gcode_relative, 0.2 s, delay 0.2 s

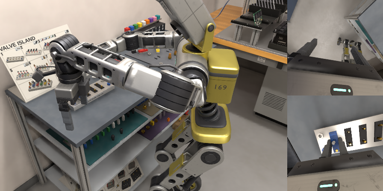R 590 -61 55, 22 -14 -97, -55 -84 0, 22. L 385 383 316, 0 0 -100, 0 -100 0, 110. Base. Camera 103 933 805, 12 -80 -59, -99 -15 1

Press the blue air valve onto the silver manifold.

T1 G91 G1 X-0.1 Y-0.2 Z-0.5 A0.0 B0.0 C0.0 S36.5
